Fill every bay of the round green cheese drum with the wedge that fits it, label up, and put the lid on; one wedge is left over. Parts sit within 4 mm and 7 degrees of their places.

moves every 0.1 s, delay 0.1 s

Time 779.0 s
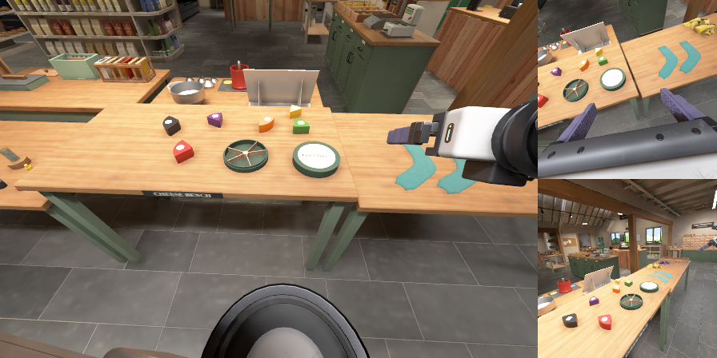C547 R564545310515561578598499482110e582567200 E510547

hold
B502502499
B508506498
B516513496
B525519495
B533525493
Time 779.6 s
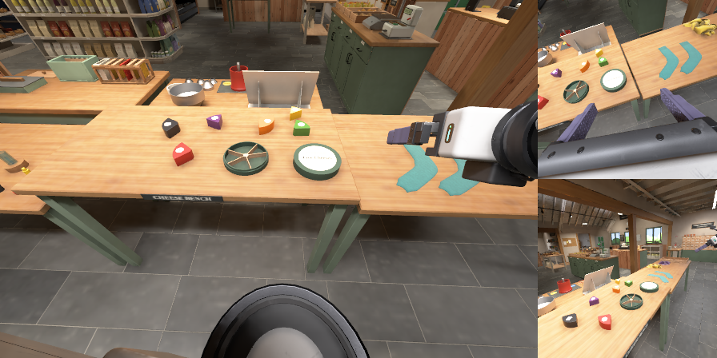C547 R564545310514561578598499482110e583567199 E510547

B540530491
B545535489
B550538488
B553540488
B554542488
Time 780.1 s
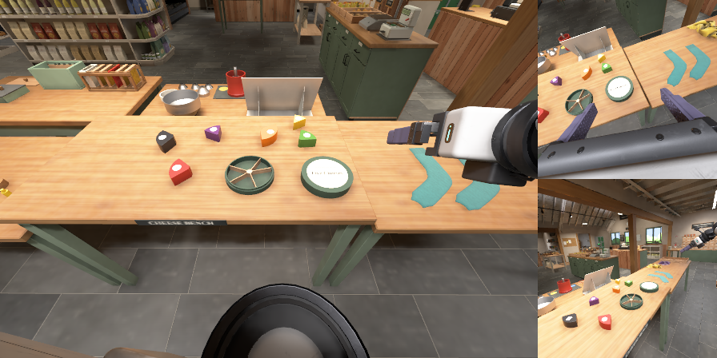C547 R564545310515561578598499482110e584567198 E510547

B555542487
B554541487
B552539488
B548537489
B543534490
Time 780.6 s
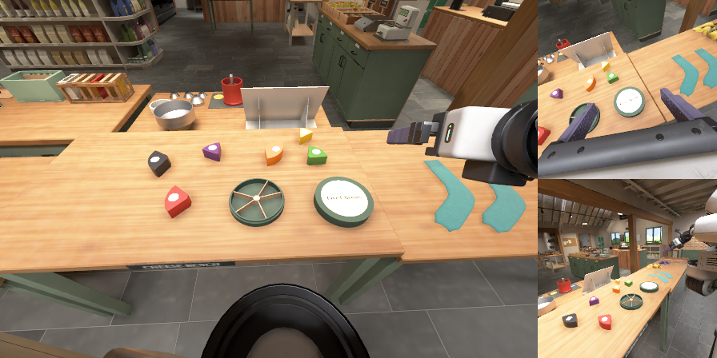C547 R564545310515561578598499482110e584567197 E510547

B537529491
B531524493
B524518494
B515511496
B506505498
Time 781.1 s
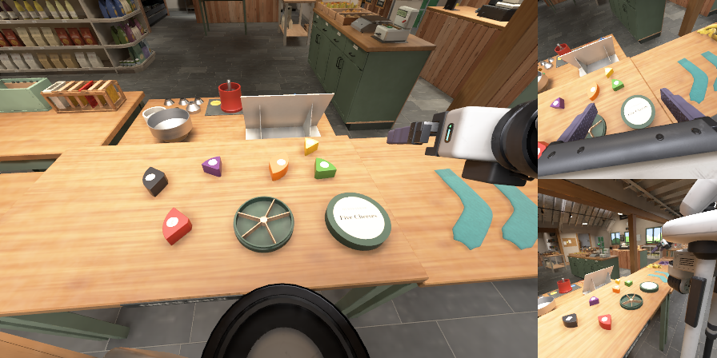C547 R564545310515561578598499482110e583567199 E510547

hold
hold
hold
hold
hold
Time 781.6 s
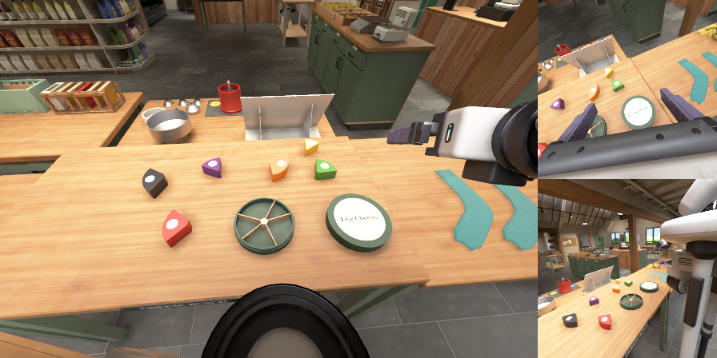C547 R564545310515561578598499482110e582567200 E510547

hold
R498506509500497500484
R496513520499494500500
R495521532499490500500
R493527539499488500500
R492531545499486500500
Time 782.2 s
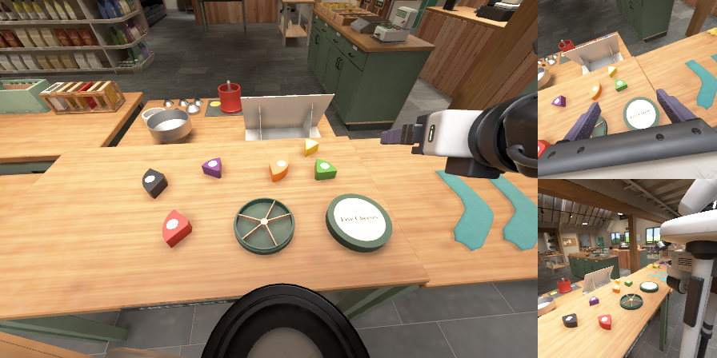C547 R563550318508562578600499490094e586569206 E510547

R491532547499485500500
R491533548499485500500
R491533548499485500500
R491533548499485500500
R491532547499485500500
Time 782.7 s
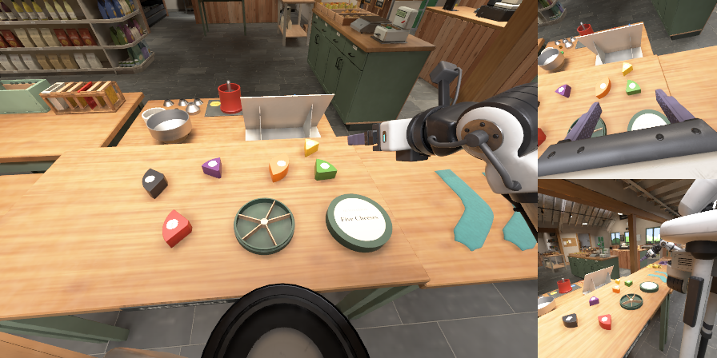C547 R558567342487564576599499517094e593578226 E510547

R492532547499485499500
R491533547499485499500
R491533547498485500500
R492533547499485500500
R492533547499485499500
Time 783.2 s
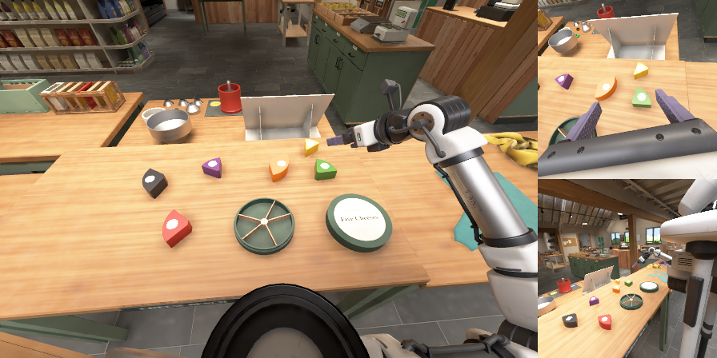C547 R554584366468566568590500543094e594587249 E510547

R492533547499485499500
R492532546499485499500
R492533546499485499500
R492532546499485499500
R492533546499485499500
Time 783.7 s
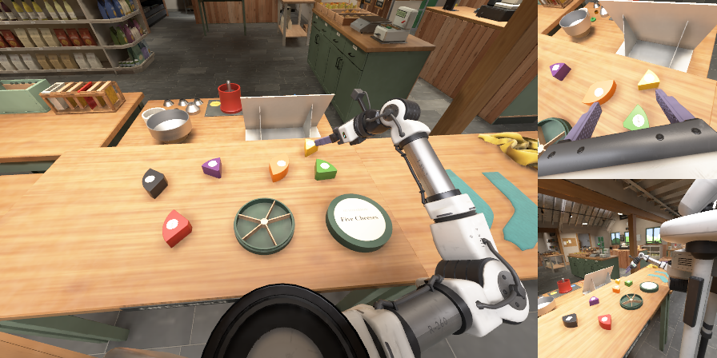C547 R550601390451568555575500566094e589592274 E510547

R492533545499485499500
R492532544500486499500
R493528540500487500500
R495524534500489500500
R496517525500492499500
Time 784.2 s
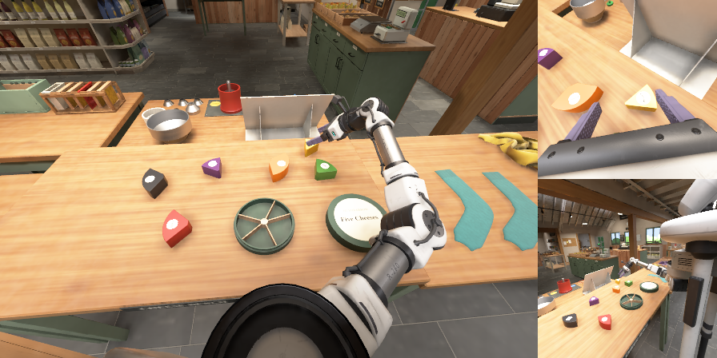C547 R546616411440569541557500582094e574592301 E510547

R497512518500495499500
R499505509
R500502503
hold
R501500500500500500500
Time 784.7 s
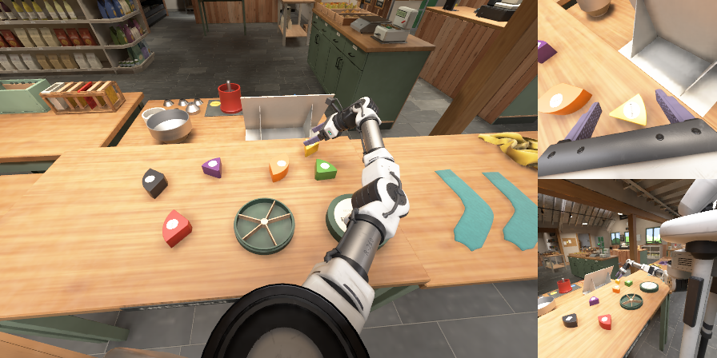C547 R545623421437569534547500588094e563589313 E510547

hold
hold
hold
B500498500
B500495499
B500489497
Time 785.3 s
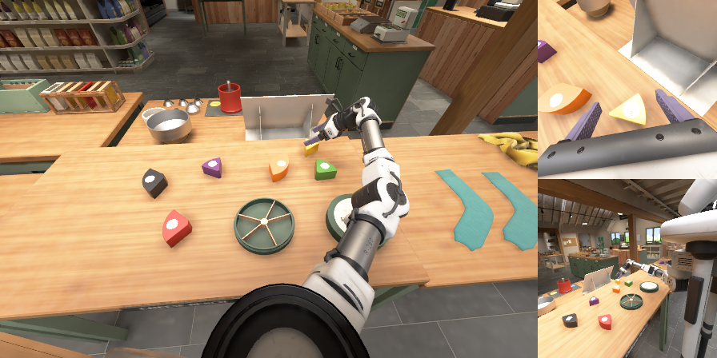C547 R545623421437569534547500588094e563589313 E510547

B501483495
B502477494
B502472492
B502468491
B502464490
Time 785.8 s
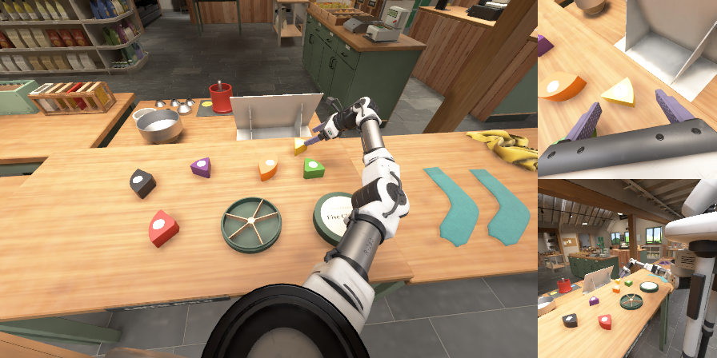C547 R545623421437569534547500588094e563589313 E510547

R500500500 B502461490
B502458489
B503457488
B503456488
B503457488
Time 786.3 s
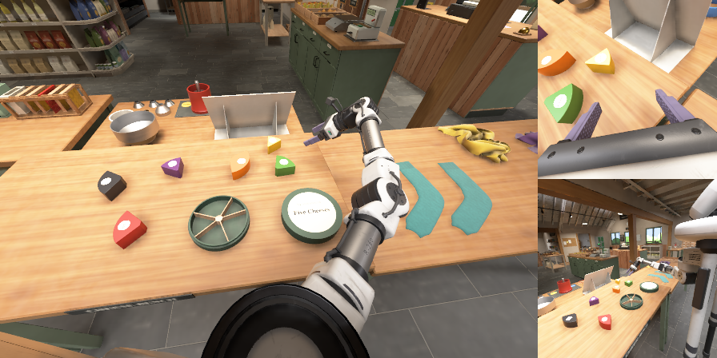C547 R545623421437569534547500588094e566589313 E510547

B502458489
B502459489
B502462490
B502465490
B502469491
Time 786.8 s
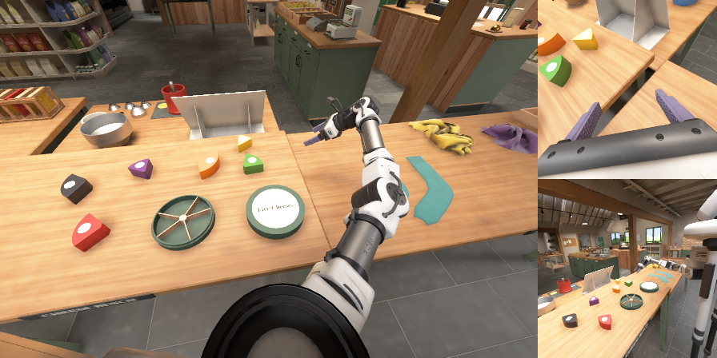C547 R545623421437569534547500588094e565589313 E510547

B502474493
B501480495
B501485496
B501490497
hold
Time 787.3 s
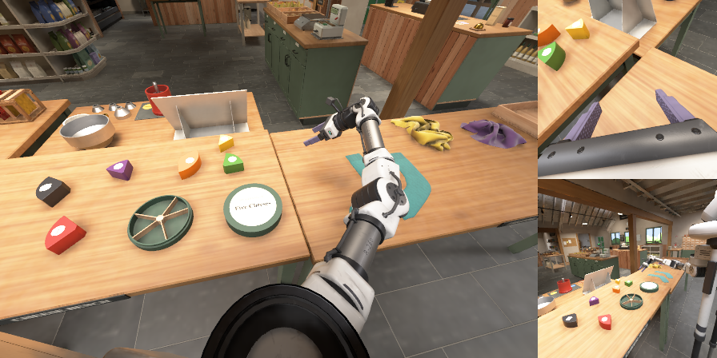C547 R545623421436569534547500588094e563589313 E510547

hold
hold
hold
hold
hold
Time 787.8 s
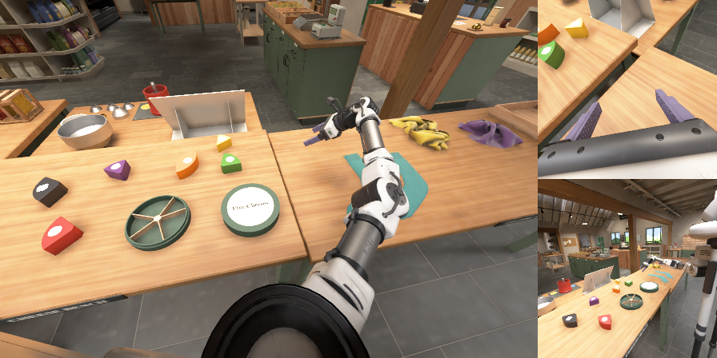C547 R545623421437569534547500588094e563589313 E510547

hold
E503499
E517496
E536492
E546490
E537492
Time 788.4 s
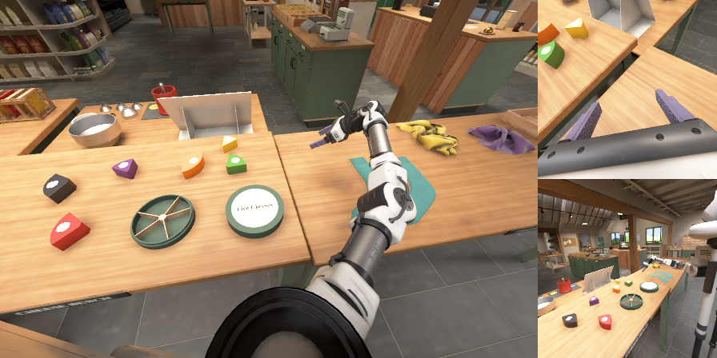C547 R555623419439569537552500585094e568589310 E514547

hold
hold
hold
hold
hold
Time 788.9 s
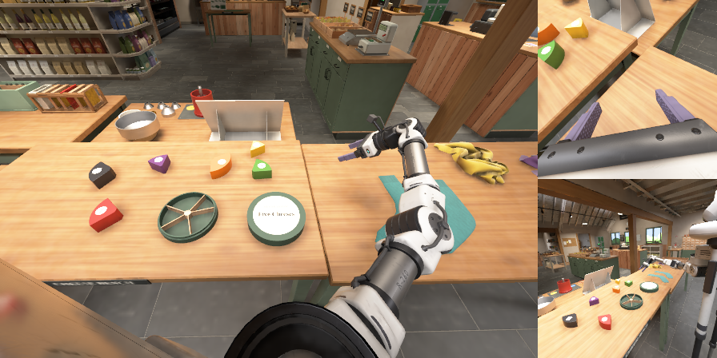C545 R579624410444569545563500578094e578590300 E521545

hold
R490499502
R478499505500499500500
R465499509
R456498512500498500500
R449497513501498501500
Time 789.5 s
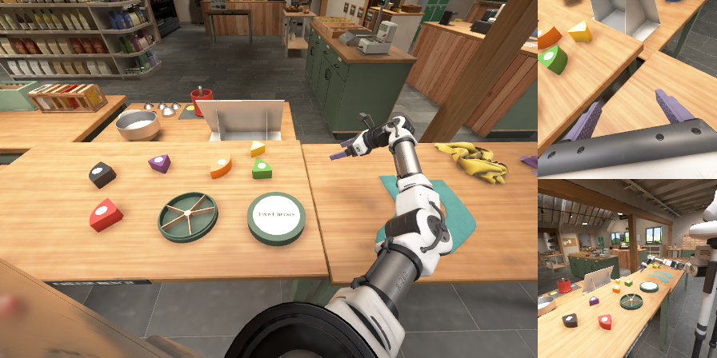C545 R569623412443569544562500579094e578592300 E521545

R446496513501498501500
R445497513500498501500
R445497514500498500500
R445497514501498500500
R446497514501497501500
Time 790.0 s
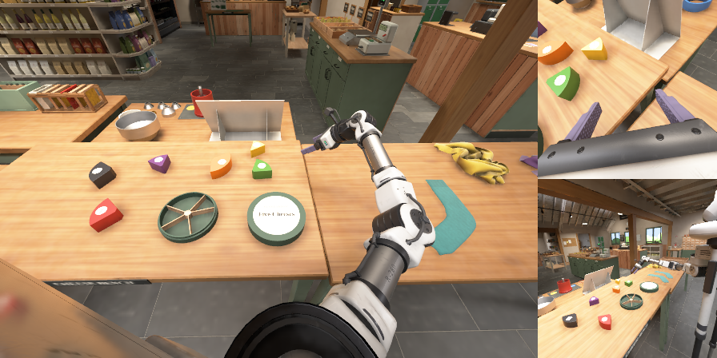C545 R541622420441569543559500581094e573593304 E521545

R446497513
R445497514500498501500
R445497514501498500500
R445497514501498500500
R446497513501498500500
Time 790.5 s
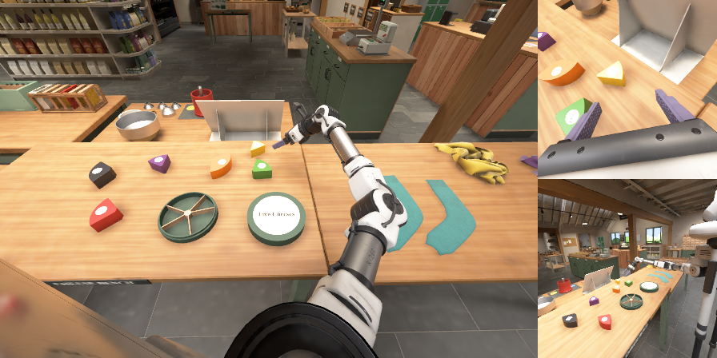C545 R515620426439568541556500583094e563592314 E521545

R447499513500498501500
R453503511500498501500
R461507509
R475510506501499500500
R486512504
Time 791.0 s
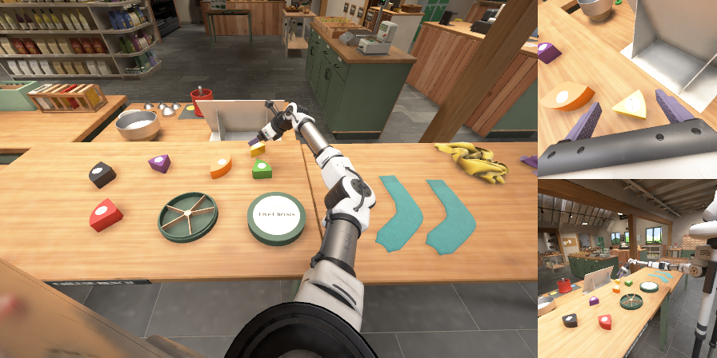C545 R488622433437567539553500585094e550591323 E521545

hold
R499503500
hold
hold
hold
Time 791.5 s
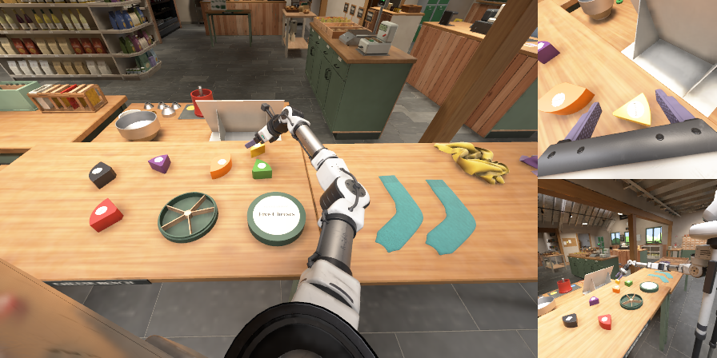C545 R486624433437567539552500585094e547593324 E521545

R500506500
R501512499
R501518499
R501519499
R500516499
R500511500
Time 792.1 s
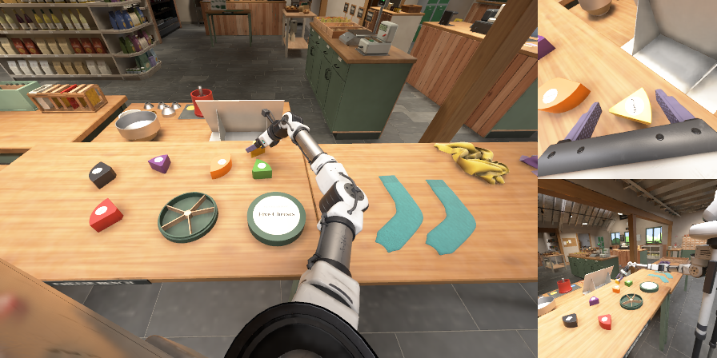C545 R486631433437567539552500585094e547596323 E521545

R500506500500501500500
hold
hold
R500500500500500500469
hold
hold
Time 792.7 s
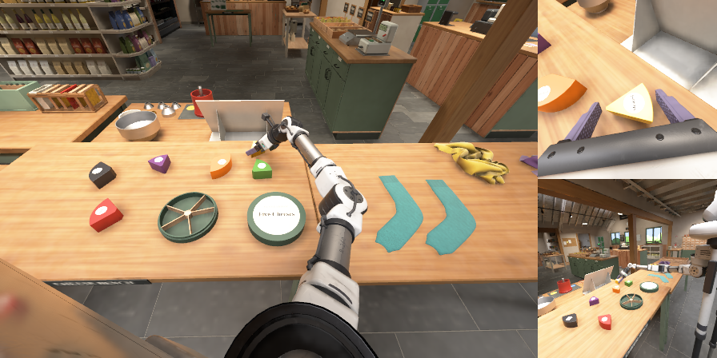C545 R486634433437567539553500585094e547597323 E521545

hold
hold
hold
R500498500
R500490500
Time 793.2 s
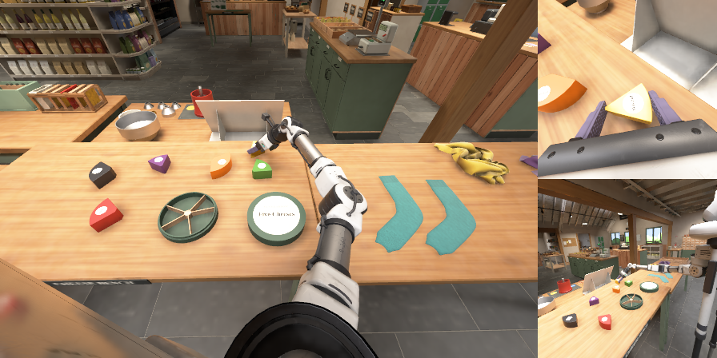C545 R486634433437567540553500585072e547597323 E521545

R500478499
R497464495
R493457488500501500500
R486464475501503499500
R480477463502505499500
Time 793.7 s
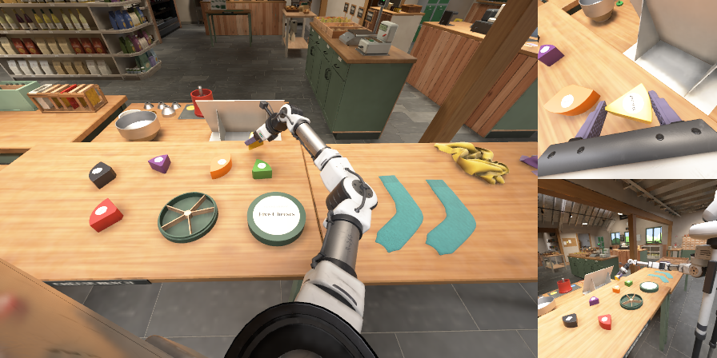C545 R484619430438567540554500584072e551591322 E521545

R475489455502505499500
R474496452502505499500e526498482
R474499451502506499500
R474499451501506499500
R473499451501505499500
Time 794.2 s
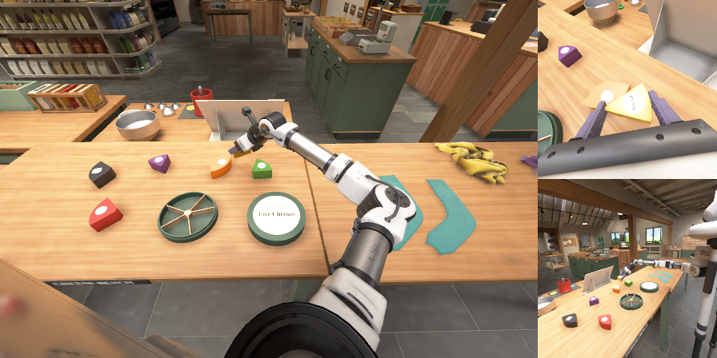C545 R471615406444567549563495578072e565588313 E521545

R473500452501505499500
R473500452502506499500
R474499452502506499500
R473500451501506499500
R473500452501506499500
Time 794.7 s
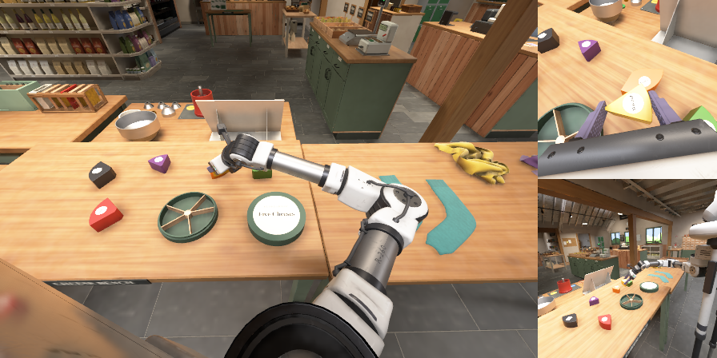C545 R457615380451566557570491571072e568585311 E521545

R473500452501506498500
R474502453501506498500
R478507460501505499500
R483514469501503499500
R491517482
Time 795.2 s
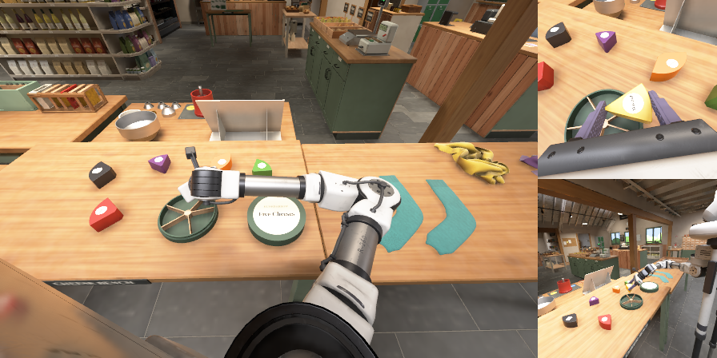C545 R444617357459566562576488563072e560586318 E521545

R496516493500501500500
R500510499
R500504500
hold
hold
hold
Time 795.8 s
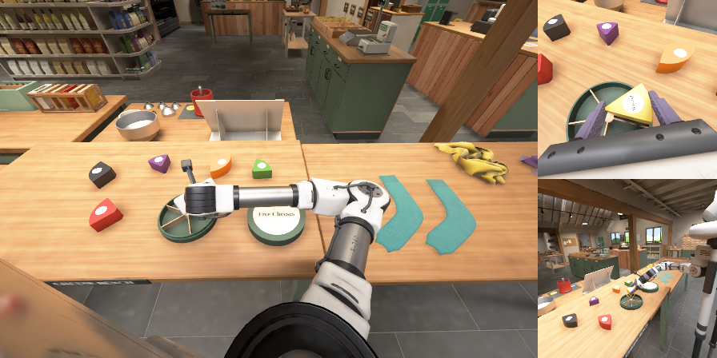C545 R443622354460566563577488562072e556590319 E521545

R501501501
R502503501
R502505501500499500500
R502505500
R501505500
R500506499
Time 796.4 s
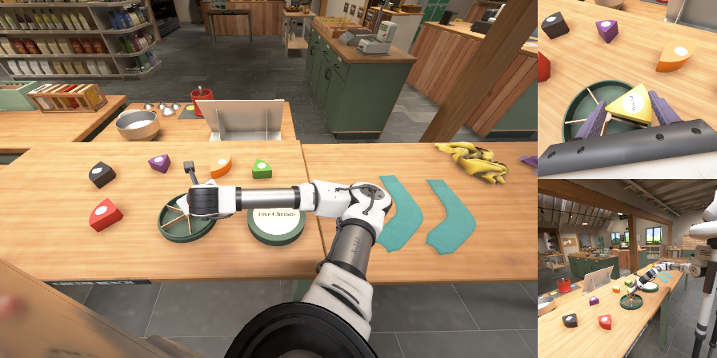C545 R443624354459566563577488563072e557591318 E521545

R500506499
R500505500
R499504500
R499503499
R498502498
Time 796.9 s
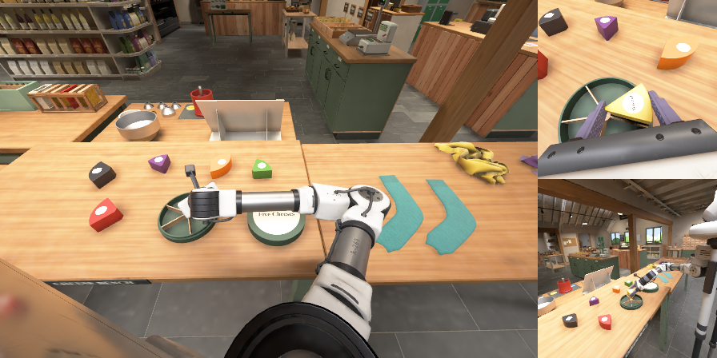C545 R443627354459566562577488563072e557593318 E521545

R498501498
R499501499498500502500
R501502500497500504500
R502503501497500505500
R502503502497500504500
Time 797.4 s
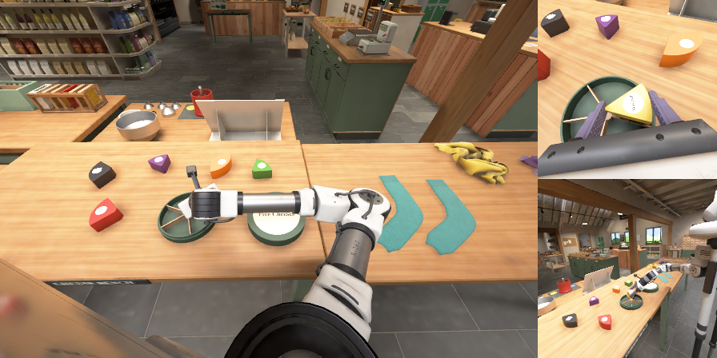C545 R443628354457567561577492563072e558595317 E521545

R502503502497500504500
R502503502497500503500
R502505501498500502500
R501505501
R501506500
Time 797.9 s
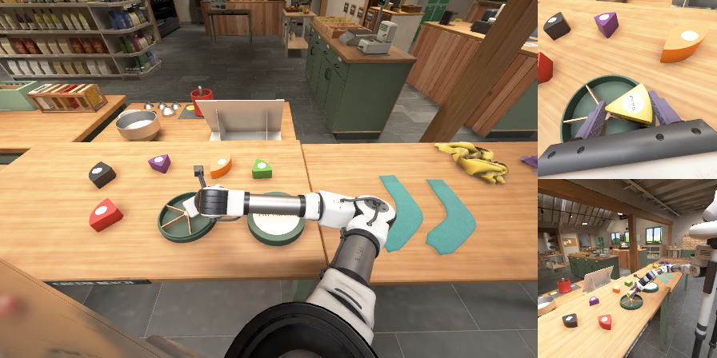C545 R444630354453567557577500564072e561598314 E521545

R501506500
R500506500
R500505500
R500504500
hold
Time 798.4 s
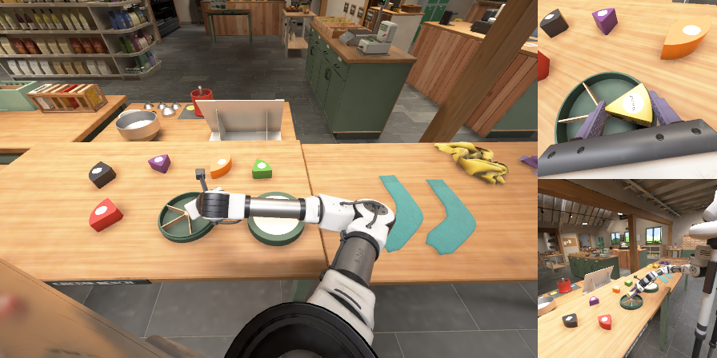C545 R444633354453567558577500563072e561600313 E521545

hold
hold
hold
R500500500500500500500
hold
hold
hold
R500500500500500500514
R500500500500500500507
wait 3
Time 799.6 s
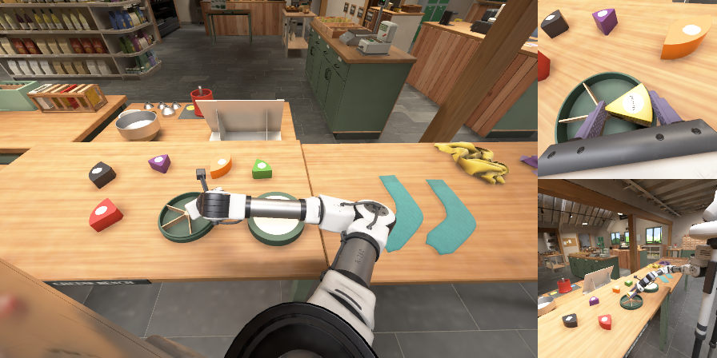C545 R444633355453567558577500563078e562601313 E521545

hold
R500499500
R500490500500500499500
R497480500499501499516
R486471498497503498500
R474469497495506497500
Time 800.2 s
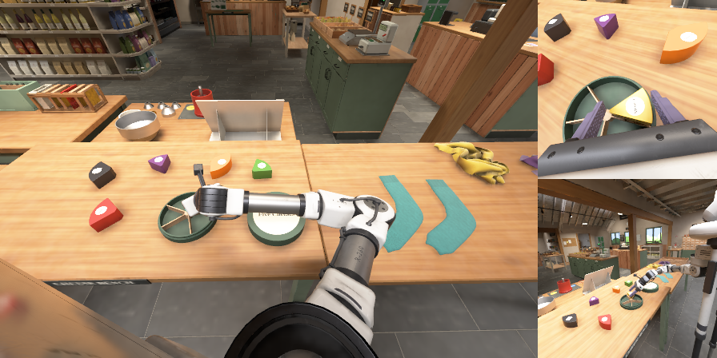C545 R443627354454568557578500563079e561598314 E521545

R459477496493509495500e438473538
R449489496491512494500
R444496494489514493500
R444500493489514494500
R444501492489513495500
